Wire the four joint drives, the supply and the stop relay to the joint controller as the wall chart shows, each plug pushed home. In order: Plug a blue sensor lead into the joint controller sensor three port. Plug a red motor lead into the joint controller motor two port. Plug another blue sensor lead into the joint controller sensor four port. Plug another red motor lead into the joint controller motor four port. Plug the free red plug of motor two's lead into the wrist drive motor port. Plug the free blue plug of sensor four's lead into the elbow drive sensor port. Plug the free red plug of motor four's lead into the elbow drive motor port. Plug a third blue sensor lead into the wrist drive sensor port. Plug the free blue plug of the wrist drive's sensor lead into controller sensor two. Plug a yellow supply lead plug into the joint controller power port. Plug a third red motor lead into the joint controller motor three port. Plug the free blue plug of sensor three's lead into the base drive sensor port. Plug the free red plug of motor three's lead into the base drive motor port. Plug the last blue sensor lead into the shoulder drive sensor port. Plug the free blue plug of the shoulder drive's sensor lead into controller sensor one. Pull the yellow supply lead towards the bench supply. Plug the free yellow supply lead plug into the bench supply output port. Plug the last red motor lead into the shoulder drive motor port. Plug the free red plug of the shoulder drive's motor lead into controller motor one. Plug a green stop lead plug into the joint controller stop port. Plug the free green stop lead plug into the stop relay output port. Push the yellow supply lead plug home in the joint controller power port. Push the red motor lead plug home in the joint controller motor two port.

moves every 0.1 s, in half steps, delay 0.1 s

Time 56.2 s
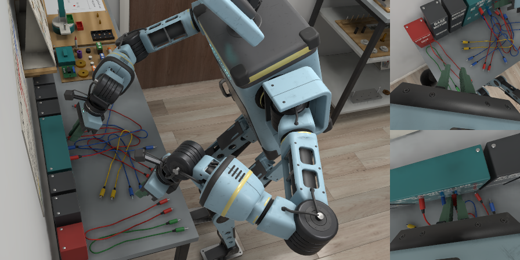C546 R432758474450585482465500594010e469727560 L492733415453586519538500593023e586694371

R479498494
R477498494
R481498495
hold
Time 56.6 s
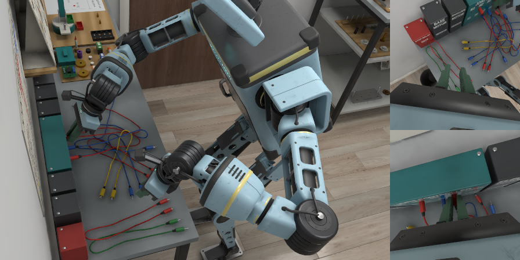C546 R431758474450585482465500594010e469727559 L492733415453586519538500593023e586694371

hold
R494498500
R503498503e497498509
R505498504499500502500
R505498504
